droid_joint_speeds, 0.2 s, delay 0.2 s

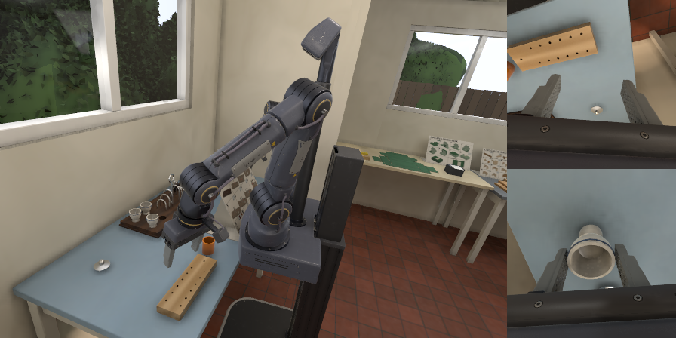R joints 56 40 -7 84 3 35 -61, 320 -628 48, 14 -1 -99, 8 100 0, 54. L joints 36 -12 -17 119 -1 53 -81, 239 438 265, 23 -11 -97, 43 90 0, 71. Torso joints 597. Base. Camera -5 917 721, 17 -91 -37, -97 -23 11

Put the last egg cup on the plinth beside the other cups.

[0.00, 0.00, 0.00, 0.00, 0.00, 0.01, 0.00, 0.64, 0.00, 0.00, 0.00, 0.00, 0.00, 0.00, 0.00, 0.35, 0.000, 0.000, 0.000, 0.00]
